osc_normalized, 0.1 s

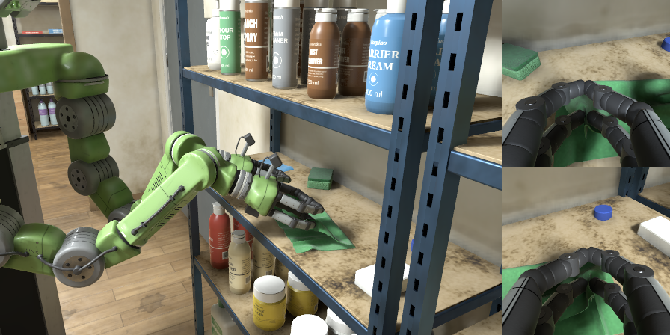R 705 102 65, 87 27 -41, 30 -95 0, 0, tips 18 -3 147, 18 6 149, -18 10 148, -18 -6 149. L 608 233 68, 83 39 -40, 43 -90 0, 0, tips 18 2 147, 18 -7 148, -18 -7 149, -18 8 148. Camera 818 -678 452, -28 90 -34, 95 30 0

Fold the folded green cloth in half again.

[-0.016, -0.011, -0.025, -0.040, -0.013, 0.028, 1.00, 0.000, 0.000, 0.000, 0.000, 0.000, 0.000, 0.000, 0.000, 0.000, 0.000, 0.000, 0.000, -0.016, -0.012, -0.018, 0.039, 0.013, -0.028, 1.00, 0.000, 0.000, 0.000, 0.000, 0.000, 0.000, 0.000, 0.000, 0.000, 0.000, 0.000, 0.000]
